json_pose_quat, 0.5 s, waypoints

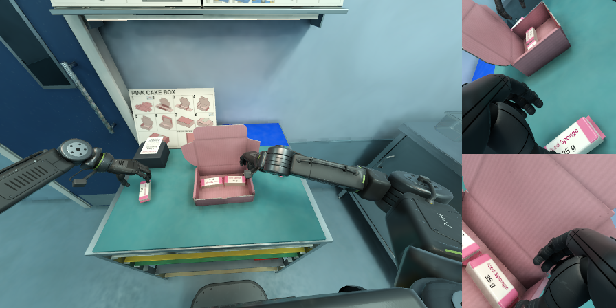R 498 -96 978, 8 14 -99, 96 24 11, 46, tips 13 10 105, 18 68 106, 3 69 105, -11 69 102, -23 71 92. L 487 314 961, 0 -1 -100, -21 98 -1, 58, tips 12 -4 105, 18 -74 105, 3 -74 105, -10 -75 102, -23 -77 91. Base. Head -5 46. Camera 134 -6 1452, 69 -6 -72, -9 -100 0
{"right": {"position": [0.498, -0.096, 0.978], "rotation": [0.012, -0.612, -0.786, -0.081], "gripper": 0.046, "thumb": [0.013, 0.010, 0.105], "index": [0.018, 0.068, 0.106], "middle": [0.003, 0.069, 0.105], "ring": [-0.011, 0.069, 0.102], "little": [-0.023, 0.071, 0.092]}, "left": {"position": [0.487, 0.314, 0.961], "rotation": [0.001, -0.107, 0.994, -0.004], "gripper": 0.058, "thumb": [0.012, -0.004, 0.105], "index": [0.018, -0.074, 0.105], "middle": [0.003, -0.074, 0.105], "ring": [-0.010, -0.075, 0.102], "little": [-0.023, -0.077, 0.091]}, "base": [0.000, 0.000, 0.000], "head": [-0.089, 0.804]}

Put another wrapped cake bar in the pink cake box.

{"right": {"position": [0.481, -0.205, 0.989], "rotation": [-0.030, -0.328, -0.942, -0.056], "gripper": 0.057, "thumb": [0.013, 0.004, 0.105], "index": [0.017, 0.074, 0.106], "middle": [0.003, 0.075, 0.105], "ring": [-0.011, 0.075, 0.102], "little": [-0.023, 0.077, 0.092]}, "left": {"position": [0.487, 0.313, 0.962], "rotation": [0.001, -0.107, 0.994, -0.003]}, "head": [-0.092, 0.803]}
